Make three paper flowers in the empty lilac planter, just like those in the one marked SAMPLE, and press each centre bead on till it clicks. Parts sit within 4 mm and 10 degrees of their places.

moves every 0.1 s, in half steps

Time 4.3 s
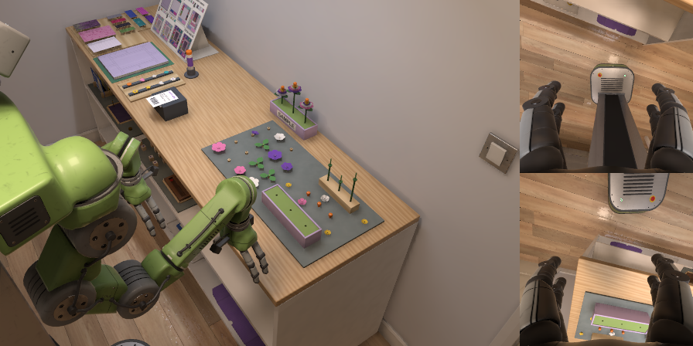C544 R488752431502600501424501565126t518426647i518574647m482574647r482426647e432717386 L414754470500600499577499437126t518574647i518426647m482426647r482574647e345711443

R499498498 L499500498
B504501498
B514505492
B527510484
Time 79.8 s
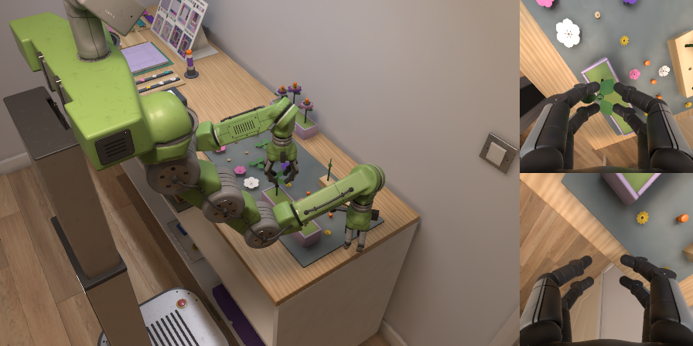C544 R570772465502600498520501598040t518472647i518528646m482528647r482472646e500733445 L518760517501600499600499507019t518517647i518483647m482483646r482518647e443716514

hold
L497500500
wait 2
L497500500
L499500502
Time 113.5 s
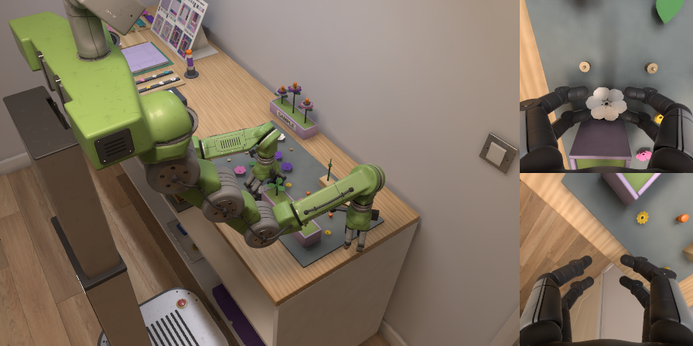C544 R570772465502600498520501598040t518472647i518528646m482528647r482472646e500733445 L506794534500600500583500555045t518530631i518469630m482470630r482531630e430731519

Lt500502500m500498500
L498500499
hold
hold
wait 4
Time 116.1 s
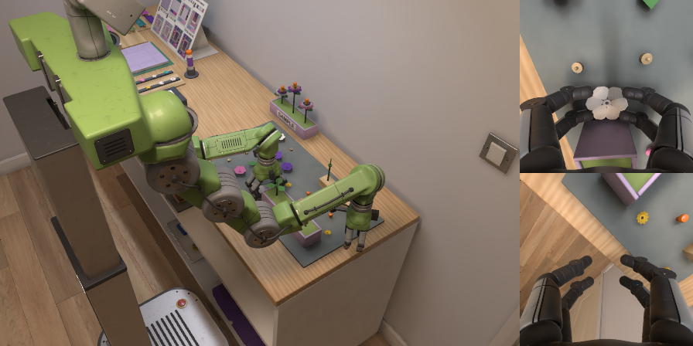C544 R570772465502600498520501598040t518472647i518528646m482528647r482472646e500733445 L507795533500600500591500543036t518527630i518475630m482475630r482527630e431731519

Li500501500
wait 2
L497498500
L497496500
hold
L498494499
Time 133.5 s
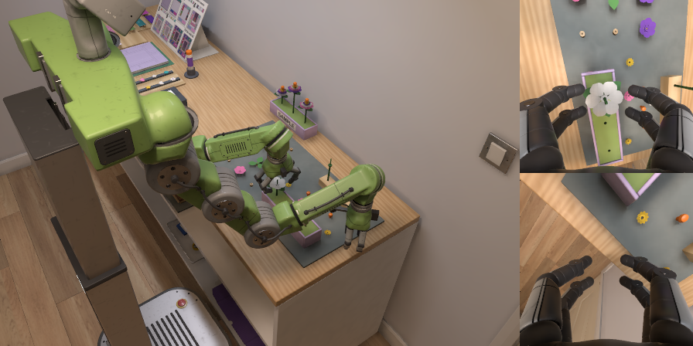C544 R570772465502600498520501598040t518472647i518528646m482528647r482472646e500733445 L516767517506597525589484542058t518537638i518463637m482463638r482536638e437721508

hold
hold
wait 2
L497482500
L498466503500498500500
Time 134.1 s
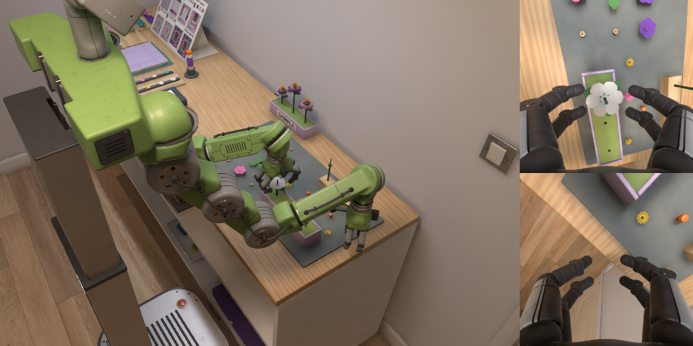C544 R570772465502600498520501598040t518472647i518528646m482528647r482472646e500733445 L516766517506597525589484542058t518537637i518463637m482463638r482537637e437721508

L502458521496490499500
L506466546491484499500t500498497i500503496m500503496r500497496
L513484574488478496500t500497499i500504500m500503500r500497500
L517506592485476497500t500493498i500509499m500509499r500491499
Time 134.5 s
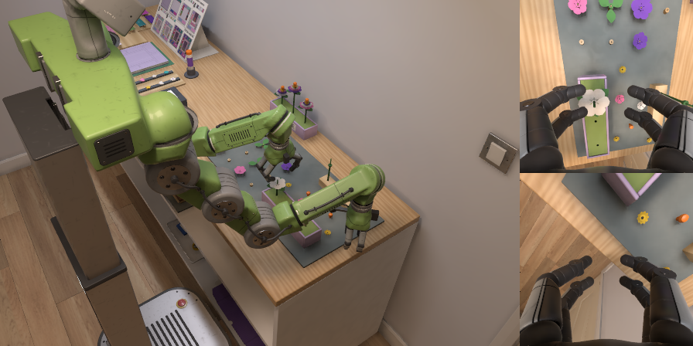C544 R570772465502600498520501598040t518472647i518528646m482528647r482472646e500733445 L518760525505598520584485552054t518535636i518465635m482465636r482535635e440718512

L520518601484474498500t500498496i500503495m500503495r500497495
L520518601486474499500t500499495i500502495
L518524597487474498500t500500497i500500497m500500496r500500496
L517534592487474498500t500498499i500503499m500502499r500498499
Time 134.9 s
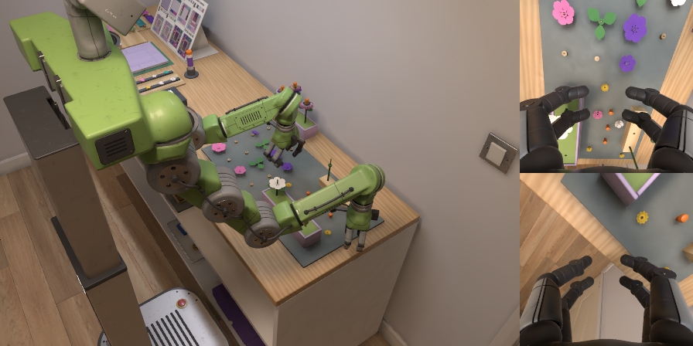C544 R570772465502600498520501598040t518472647i518528646m482528647r482472646e500733445 L523764546502599510573492568046t518532631i518470631m482469631r482531631e447716523

L512554578487474498500m500504500r500496500
L510570561488476499500t500497500r500497500
L508580543490480500500
L506574529494486498500t500496499i500503499m500503499r500497499
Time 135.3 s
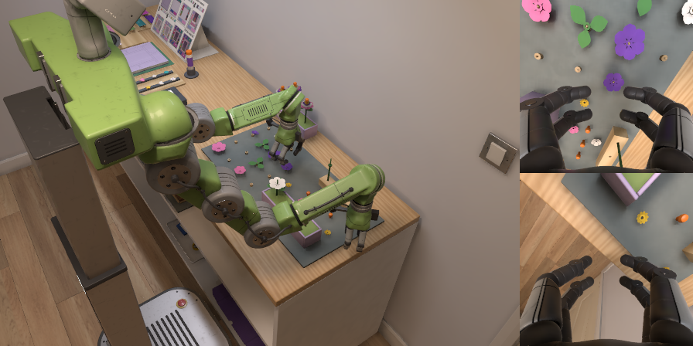C544 R570772465502600498520501598040t518472647i518528646m482528647r482472646e500733445 L525777559500600501561499579041t518529631i518472631m482473631r482527631e453716532

L503560520t500495498i500507498m500506498r500494498
L499544514500498497500t500499500i500500501m500499500r500501500
L499520509i500498501m500498501r500502501
Lm500497501
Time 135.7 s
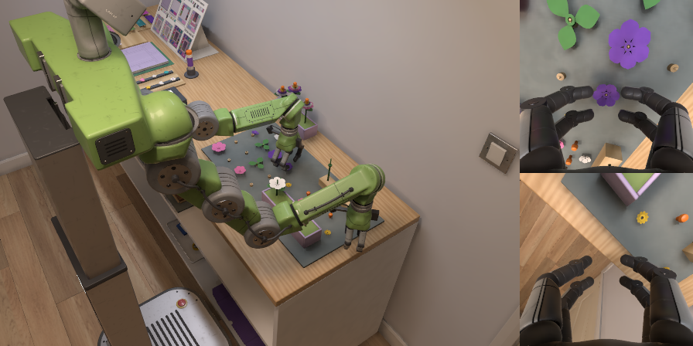C544 R570772465502600498520501598040t518472647i518528646m482528647r482472646e500733445 L526787562500600499558500581036t518526631i518475631m482474630r482526630e454716535

L498500499
L498500499
hold
hold
L497506498
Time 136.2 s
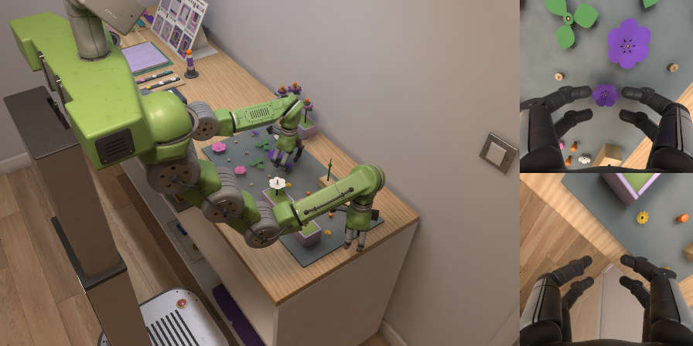C544 R570772465502600498520501598040t518472647i518528646m482528647r482472646e500733445 L526787562501600500558500581038t518527631i518473631m482473631r482527631e454716535

L497516498
L497520498
L497520498
L496518499
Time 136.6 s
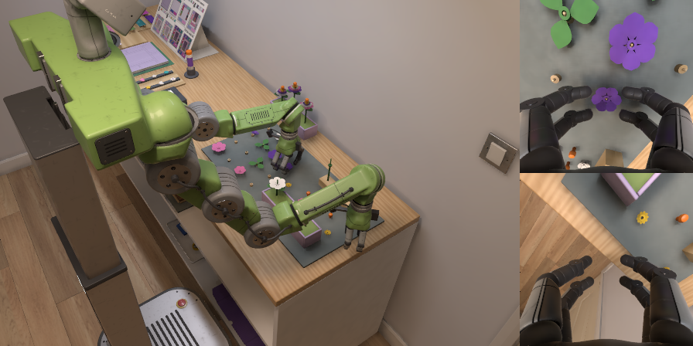C544 R570772465502600498520501598040t518472647i518528646m482528647r482472646e500733445 L526791562501600500558500581038t518527631i518473631m482473631r482527631e454717534

L497514500
L497510500
hold
L496502499
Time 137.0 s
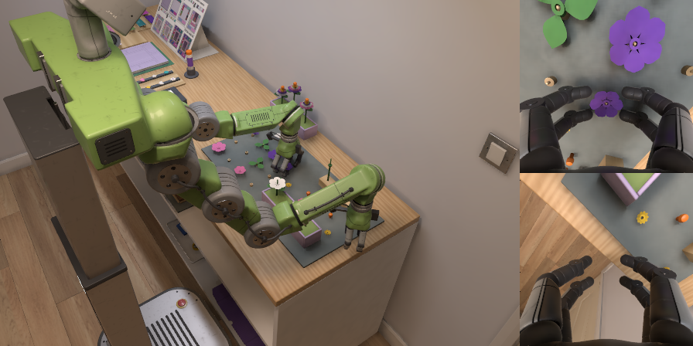C544 R570772465502600498520501598040t518472647i518528646m482528647r482472646e500733445 L527794562501600500558500581038t518527631i518473631m482473631r482527631e455717535

hold
hold
Lt500495500i500503500m500503500r500497500
Lt500493500i500505500m500505500r500495500
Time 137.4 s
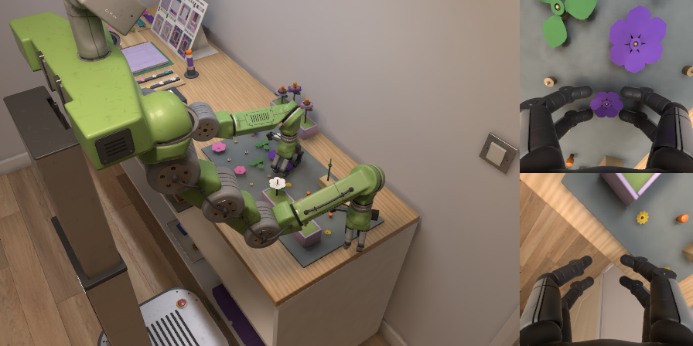C544 R570772465502600498520501598040t518472647i518528646m482528647r482472646e500733445 L526794562501600500558500581034t518524631i518475631m482475631r482525631e455717535

Li500505500m500505500r500495500
Li500505500m500505500r500495500
hold
Lt500503500i500501500m500501500r500499500
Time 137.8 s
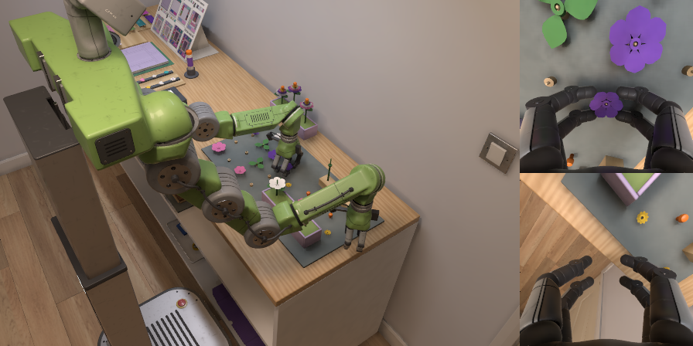C544 R570772465502600498520501598040t518472647i518528646m482528647r482472646e500733445 L526794562501600500558500581024t518520631i518480631m482480631r482520631e455717535

Lt500501499i500504499m500504499r500496499
Lt500499500i500501500m500501500r500499500
Lt500498499i500502499m500502499r500497499
Lt500498500i500499500m500499500r500501500
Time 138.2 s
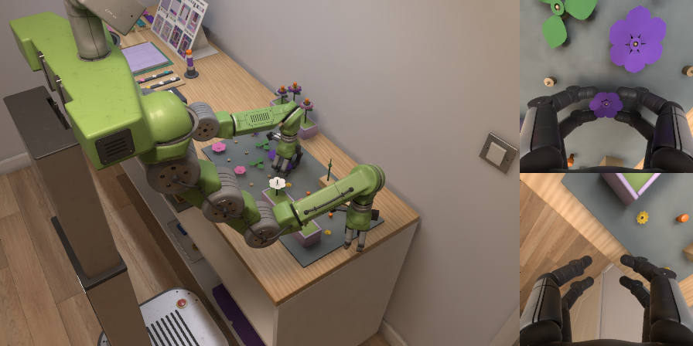C544 R570772465502600498520501598040t518472647i518528646m482528647r482472646e500733445 L526794562501600500558500581022t518520630i518482630m482482630r482518630e455717535

hold
hold
hold
hold
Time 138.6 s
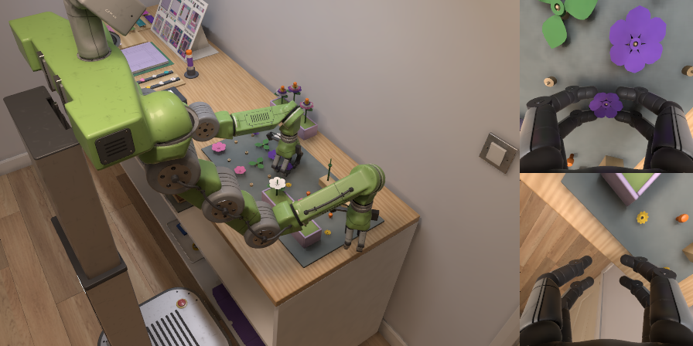C544 R570772465502600498520501598040t518472647i518528646m482528647r482472646e500733445 L526794562501600500558500581022t518519630i518481630m482481630r482519630e455717535

L497486500
L498472499
L497456498
L496446495
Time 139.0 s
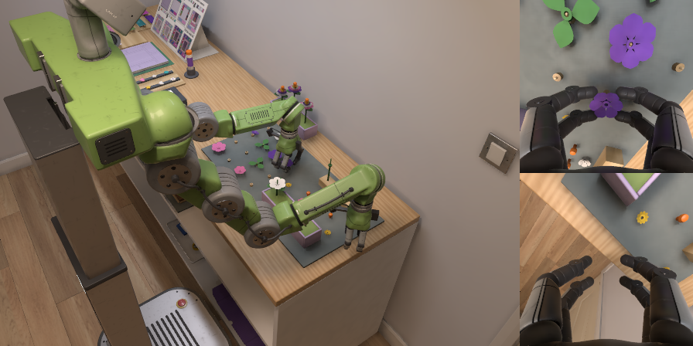C544 R570772465502600498520501598040t518472647i518528646m482528647r482472646e500733445 L527788562501600500558499581022t518519630i518481630m482481630r482519630e454717534

L492438487
L490434476
L488436466499498502500
L485438462
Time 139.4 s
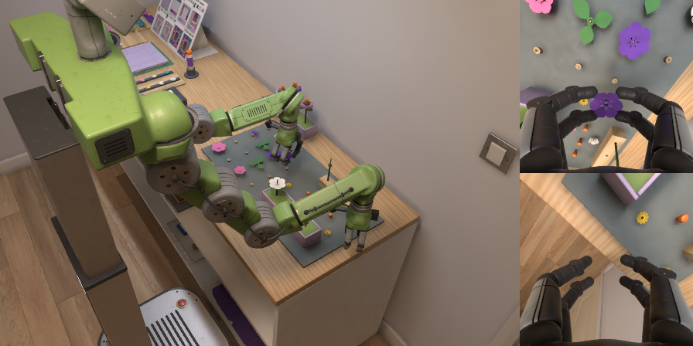C544 R570772465502600498520501598040t518472647i518528646m482528647r482472646e500733445 L525775556502600500558499582022t518519630i518481630m482481630r482519630e451717532

L485438459500498503500
L483440458500498503500
L483446455499496502500
L483454448
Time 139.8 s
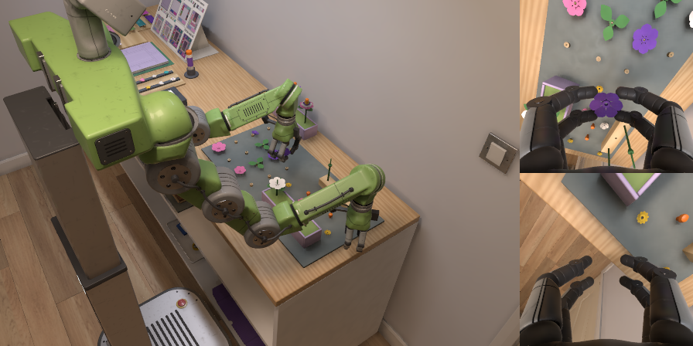C544 R570772465502600498520501598040t518472647i518528646m482528647r482472646e500733445 L522763547501600500556499583022t518519630i518481630m482481630r482519630e449716527

L484468441
L484482434499498502500
L483492428
L483496428500498500500
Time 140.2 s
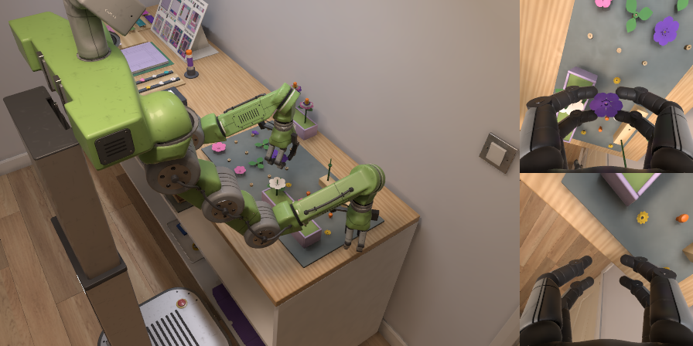C544 R570772465502600498520501598040t518472647i518528646m482528647r482472646e500733445 L519760534501600500555499584022t518519630i518481630m482481630r482519630e446716521

L483500428
L483502431499498502500
L484504437
L486508445
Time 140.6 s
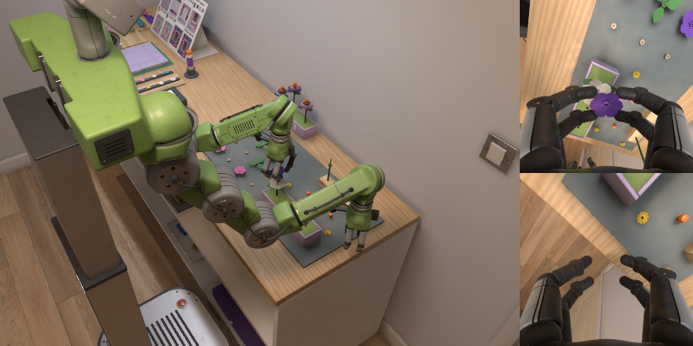C544 R570772465502600498520501598040t518472647i518528646m482528647r482472646e500733445 L517761520501600500554499584022t518519630i518481630m482481630r482519630e442719516

L490516466
L494522488
L497516500
hold
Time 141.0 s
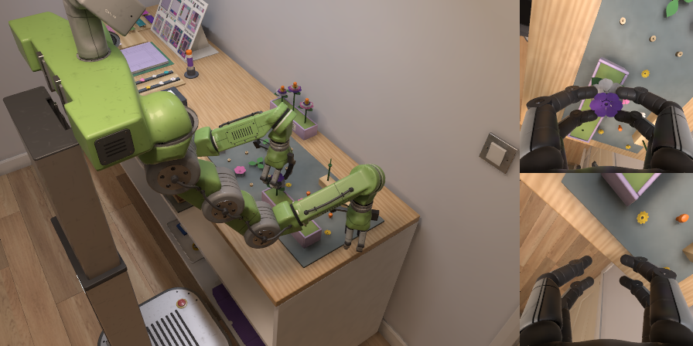C544 R570772465502600498520501598040t518472647i518528646m482528647r482472646e500733445 L516764517500600500554500584022t518519630i518481630m482481630r482519630e441721514

hold
hold
L496498499
hold
hold
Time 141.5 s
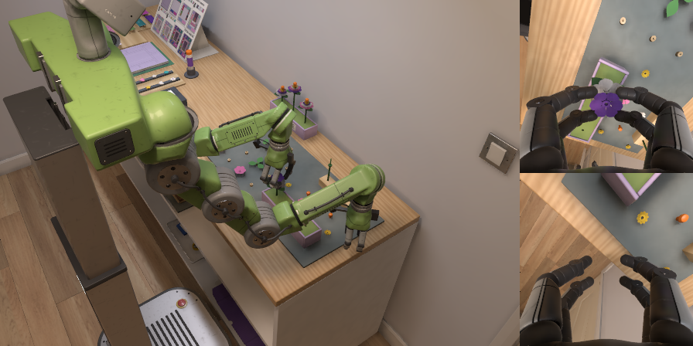C544 R570772465502600498520501598040t518472647i518528646m482528647r482472646e500733445 L516764517501600500554500584022t518519630i518481630m482481630r482519630e441721514

hold
L497500500500502500500
L497504500500504500500
L496506499500504500500
L496508499501504498500
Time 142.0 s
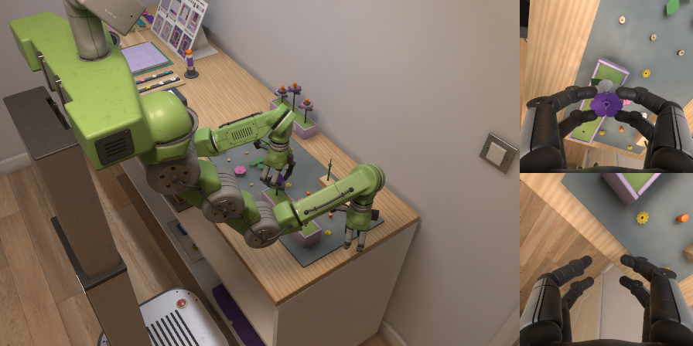C544 R570772465502600498520501598040t518472647i518528646m482528647r482472646e500733445 L516765517500600500556500583022t518519630i518481630m482481630r482519630e441721514

L497508500
L497508500500502500500
L497504500
hold
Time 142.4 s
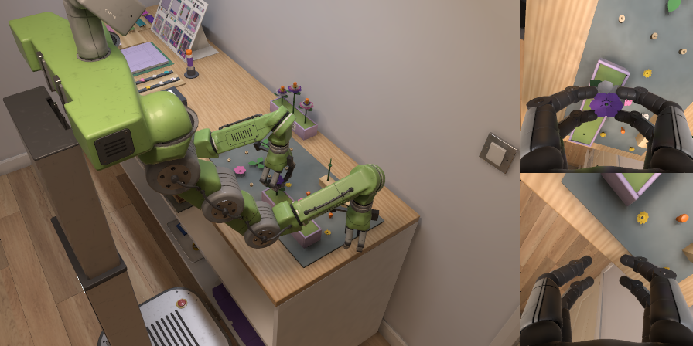C544 R570772465502600498520501598040t518472647i518528646m482528647r482472646e500733445 L516767517500600500557500582022t518519630i518481630m482481630r482519630e441722514

hold
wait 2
Lt500506500i500494500m500494500r500506500
Lt500509500i500491500m500491500r500509500
Lt500508500
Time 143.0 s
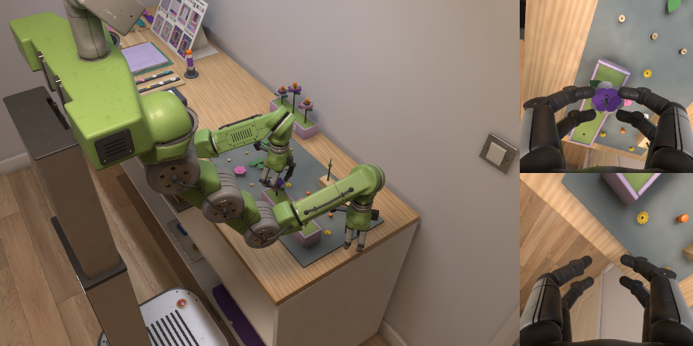C544 R570772465502600498520501598040t518472647i518528646m482528647r482472646e500733445 L516767517500600500557500582032t518524631i518476630m482476630r482524630e441722514

hold
Lt500501500
hold
hold
hold
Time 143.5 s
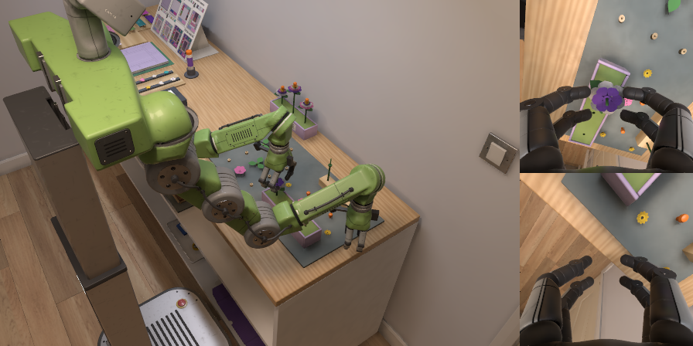C544 R570772465502600498520501598040t518472647i518528646m482528647r482472646e500733445 L516767517500600500557500582040t518528630i518472630m482472630r482528630e441722514

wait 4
L498502503500502500500
L498504503500504500500
L498502503500504500500
hold
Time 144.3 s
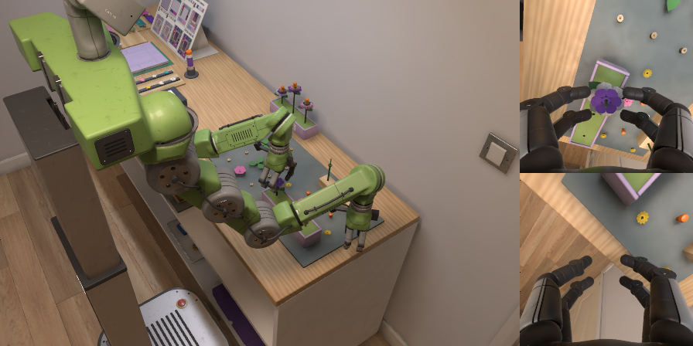C544 R570772465502600498520501598040t518472647i518528646m482528647r482472646e500733445 L516768517500600500559500581040t518528630i518472630m482472630r482528630e441722514

hold
Lt500496500i500502500m500502500r500497500
Lt500490500i500508500m500508500r500492500
Lt500488500i500512500m500512500r500488500
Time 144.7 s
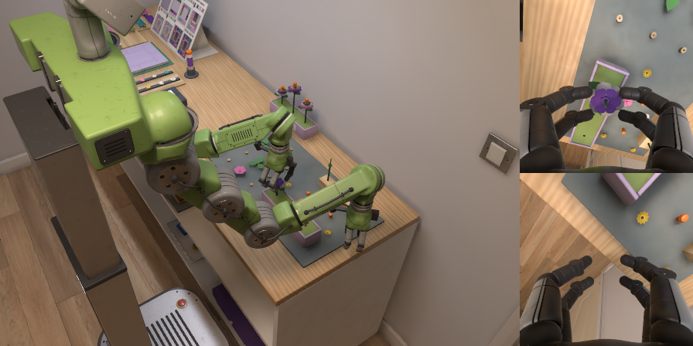C544 R570772465502600498520501598040t518472647i518528646m482528647r482472646e500733445 L516768517500600500559500581029t518521631i518477630m482477630r482523630e441722514

Lt500499500i500502500m500503500r500498500
Lt500502499i500501499m500501499r500498499
Lt500502499i500501499m500501499r500499499
hold
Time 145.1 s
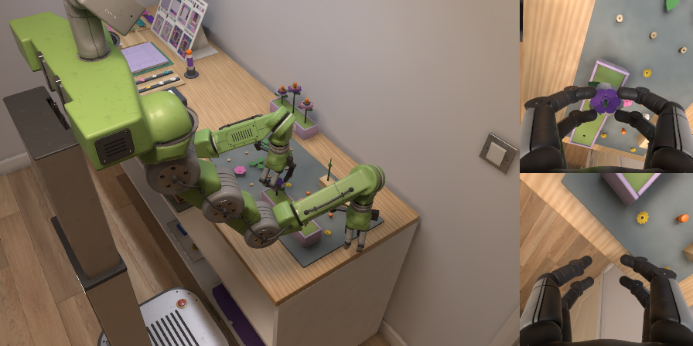C544 R570772465502600498520501598040t518472647i518528646m482528647r482472646e500733445 L516768517500600500559500581024t518520630i518480630m482480630r482519630e441722514

Lt500499501i500501501m500501501r500499501
Lt500495501i500504501m500504501r500496501
hold
Lt500499499i500502499m500502499r500497499
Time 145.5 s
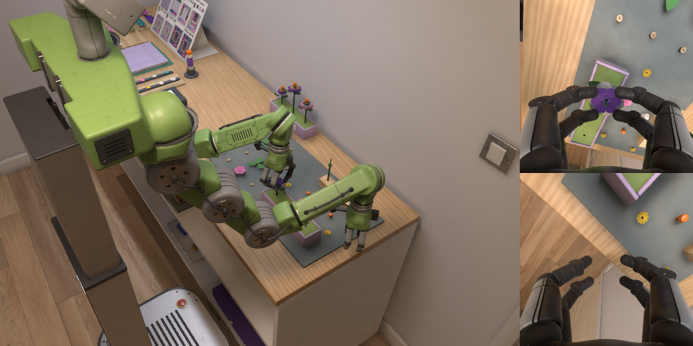C544 R570772465502600498520501598040t518472647i518528646m482528647r482472646e500733445 L516767517500600500559500581020t518517631i518482631m482482631r482517631e441722514

Li500502498m500502498
hold
Lt500499499r500499499
Lm500501500
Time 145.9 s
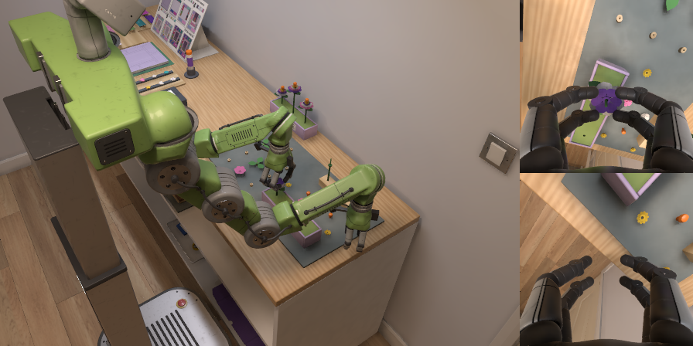C544 R570772465502600498520501598040t518472647i518528646m482528647r482472646e500733445 L516768517500600500559500581020t518518630i518482630m482483630r482517630e441722514

hold
hold
L498498499
L498496499
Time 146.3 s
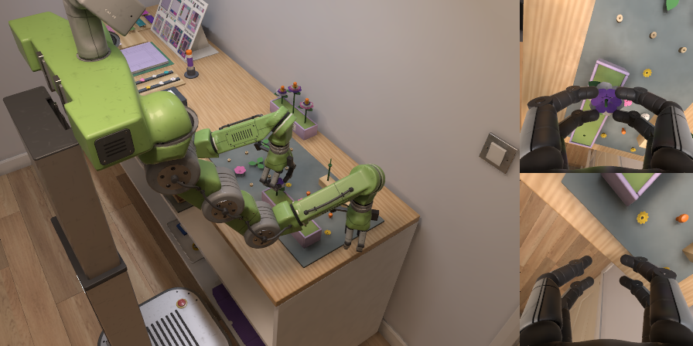C544 R570772465502600498520501598040t518472647i518528646m482528647r482472646e500733445 L516768517500600500559500581020t518518630i518482630m482483630r482517630e441722514

L497494500498490499500
L497494500500480497500
L496496502500474500500
L497498500500476500500
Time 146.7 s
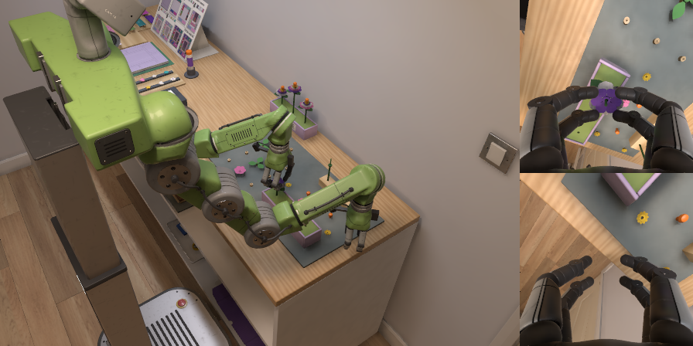C544 R570772465502600498520501598040t518472647i518528646m482528647r482472646e500733445 L516767517500600500547500588020t518518630i518482630m482483630r482517630e441723514

L497498500500484500500
hold
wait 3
Li500501500r500499500
Lt500500501i500501500m500501500r500499500
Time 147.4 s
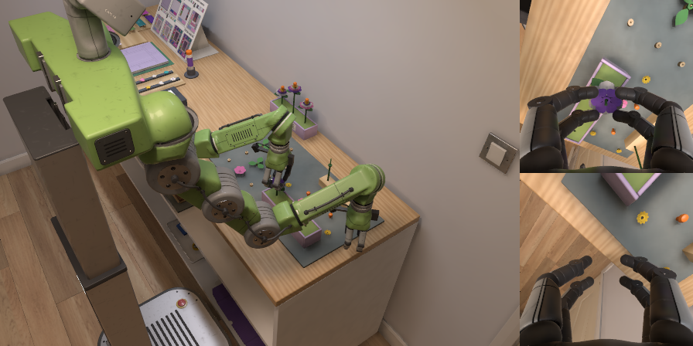C544 R570772465502600498520501598040t518472647i518528646m482528647r482472646e500733445 L516767517501600500543500590020t518518630i518482630m482483630r482517630e441723514

Lt500501500i500499500m500499500r500501500
Lt500502500i500498500m500498500r500502500
Lt500503500i500497500m500497500r500503500
Lt500505500i500495500m500494500r500506500
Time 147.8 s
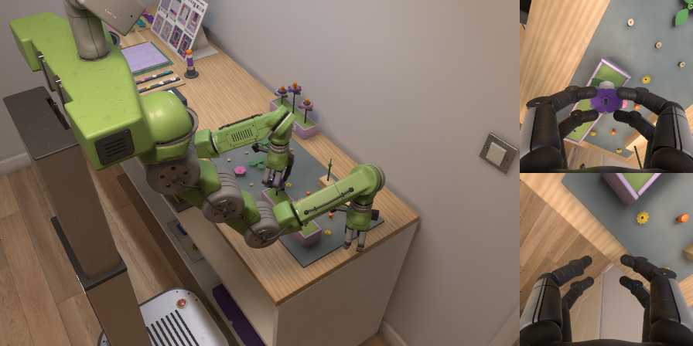C544 R570772465502600498520501598040t518472647i518528646m482528647r482472646e500733445 L516767517501600500543500590024t518520630i518480630m482481630r482518630e441723514

Lt500507500i500493500m500492500r500508500
hold
hold
hold
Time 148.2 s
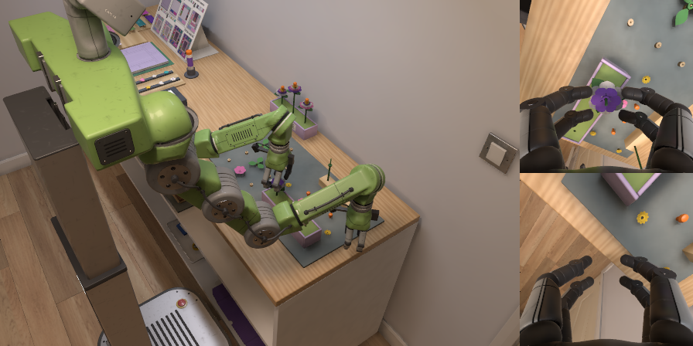C544 R570772465502600498520501598040t518472647i518528646m482528647r482472646e500733445 L516767517501600500543500590037t518527630i518474630m482474630r482526630e441723514

hold
hold
Lr500501500
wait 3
L497494500
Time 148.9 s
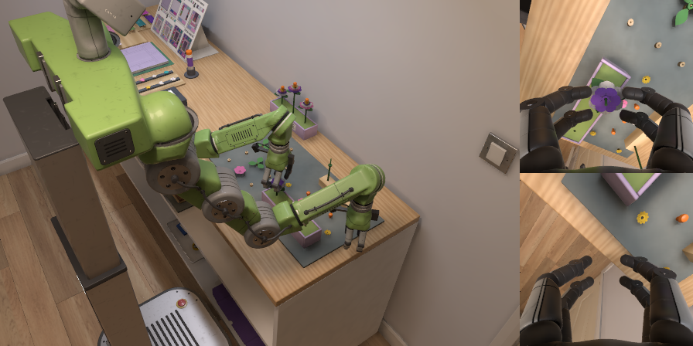C544 R570772465502600498520501598040t518472647i518528646m482528647r482472646e500733445 L516767517501600500543500590038t518527630i518474630m482473630r482527630e441723514

L497490500
L497486500
L497482500500502500500
L499478502500512500500
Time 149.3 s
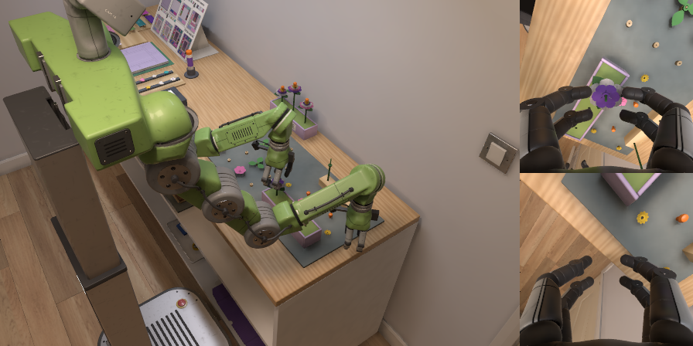C544 R570772465502600498520501598040t518472647i518528646m482528647r482472646e500733445 L516764517501600500544500590038t518527630i518474630m482473630r482527630e441722514

L500478503500522500500
L506478502499532502500
L510482503499538502500r500499500
L515488503499542502500
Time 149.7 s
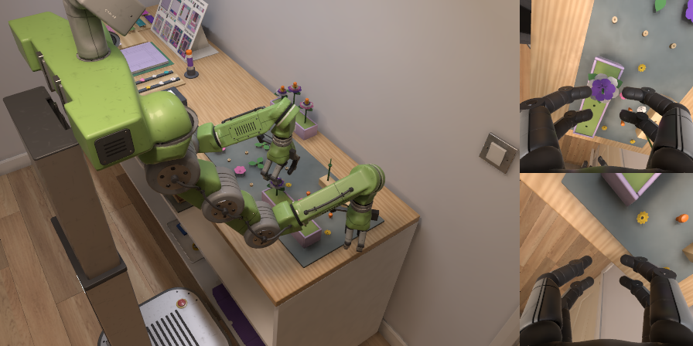C544 R570772465502600498520501598040t518472647i518528646m482528647r482472646e500733445 L518760518500600500564501577038t518527630i518474630m482473630r482527630e444718514

L518494503497542500500
L520496503497540500500
L519498504497540500500
L521496505497540500500e524474505
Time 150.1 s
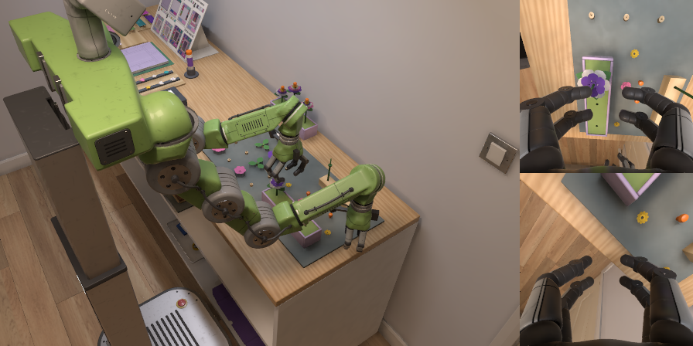C544 R570772465502600498520501598040t518472647i518528646m482528647r482472646e500733445 L523760518498600498584503555038t518527630i518474630m482473630r482526630e448714515

L519498504497542500500
L520496503497542500500
L520498503497540500500
L522496504498540499500
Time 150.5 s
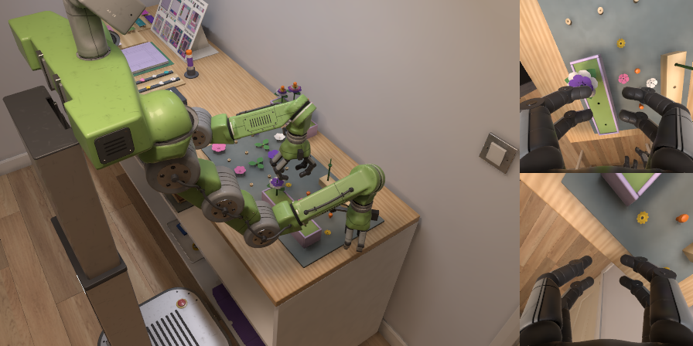C544 R570772465502600498520501598040t518472647i518528646m482528647r482472646e500732445 L527760519496600497596505528038t518527630i518474630m482473630r482526630e453709516

L519498504498540499500
L518496503496542499500
L518498503496542499500
L519500501496540499500t500499500
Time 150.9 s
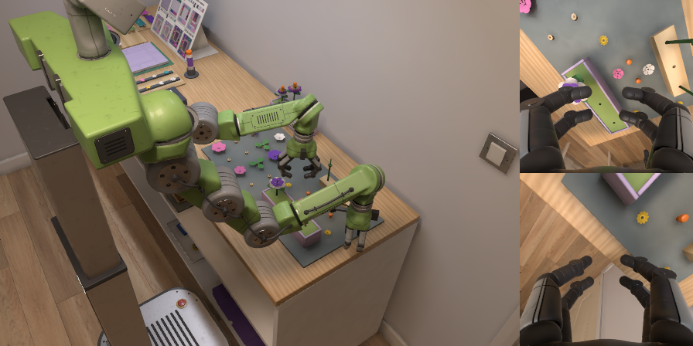C544 R570772465502600498520501598040t518472647i518528646m482528647r482472646e500732445 L532760519494600496600506498038t518527630i518474630m482473630r482526630e458704516

L519504501497540498500
L519508501496540499500
L516512502496540499500
L513514502496540499500
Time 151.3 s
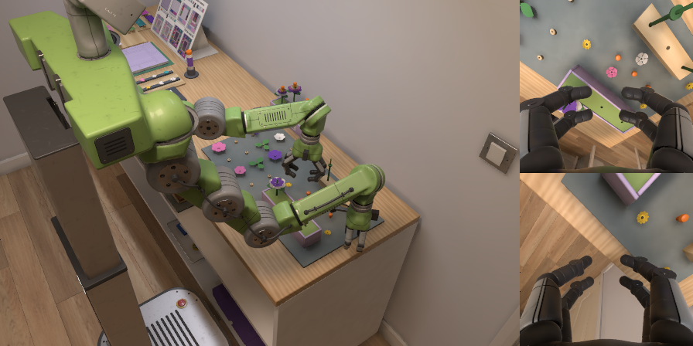C544 R570772465502600498520501598040t518472647i518528646m482528647r482472646e500732445 L536762519492600494595505470037t518526630i518474630m482473630r482526630e463700517

L509516501497542498500
L504518501495542496500
L500520500495540496500
L497520500496540499500
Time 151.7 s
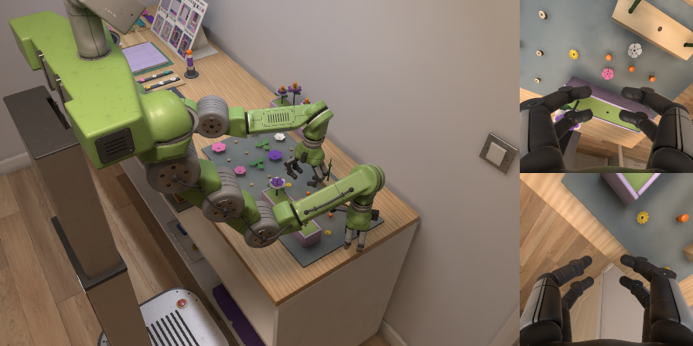C544 R570772465502600498520501598040t518472647i518528646m482528647r482472646e500732445 L537766519492599494582503443037t518526630i518474630m482473630r482526630e465699517

L494520501496540499500
L496520499494540498500m500501500
L494522501494540498500
L496522499496534499500
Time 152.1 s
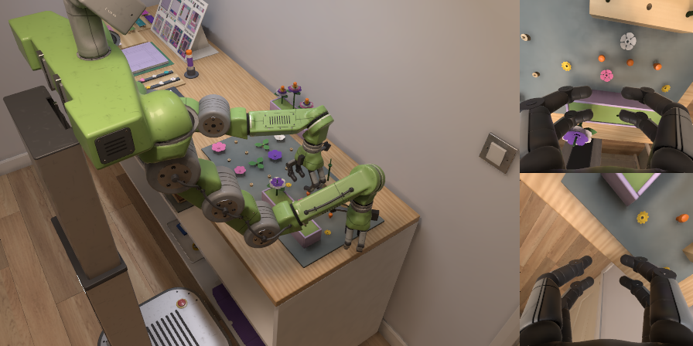C544 R570772465502600498520501598040t518472647i518528646m482528647r482472646e500732445 L537771519490599492562500422037t518526630i518474630m482474630r482526630e467699517

L496522499497526498500
L494522498498514499500
L493522500
L493522500
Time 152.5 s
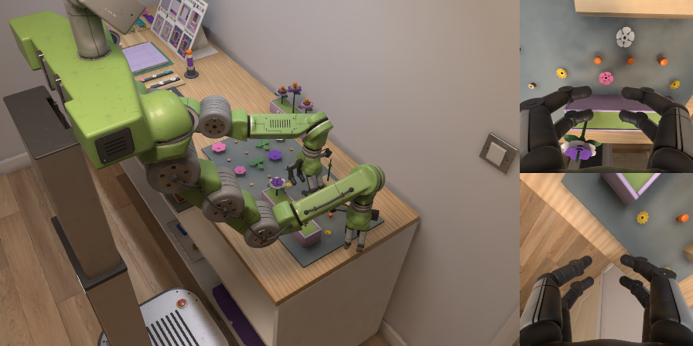C544 R570772465502600498520501598040t518472647i518528646m482528647r482472646e500732445 L537776519489599492555500417037t518526630i518474630m482474630r482526630e467700517

L493520500
L494520498
L494520498
L492520497t500498500i500503499m500503499r500497499
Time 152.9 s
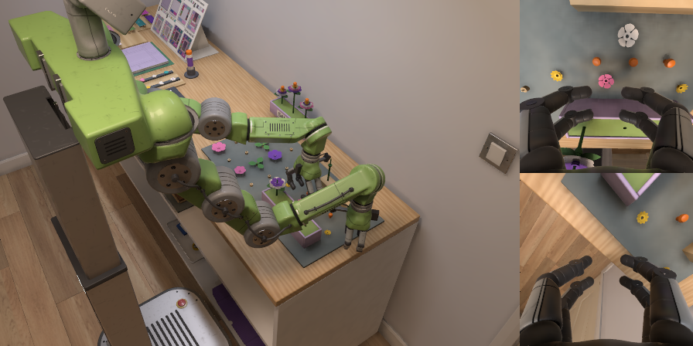C544 R570772465502600498520501598040t518472647i518528646m482528647r482472646e500732445 L536781519489599492556500417037t518526630i518474630m482474630r482526630e467701517

L491520499t500499500i500501500m500500501r500499500
L490520497
L491516499m500499501
L492512497
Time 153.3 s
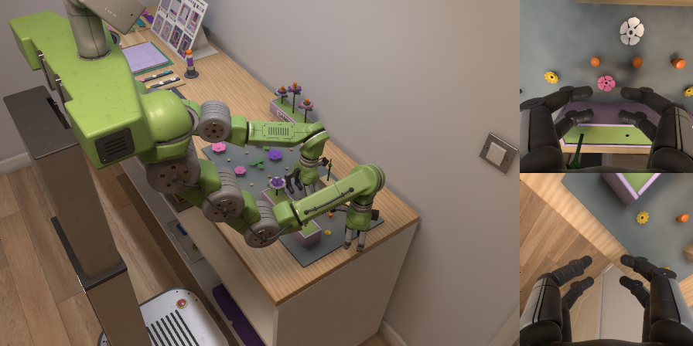C544 R570772465502600498520501598040t518472647i518528646m482528647r482472646e500732445 L535785518489599492556500417035t518525630i518475630m482475631r482525630e467703517

L494506498
L496502499
hold
hold
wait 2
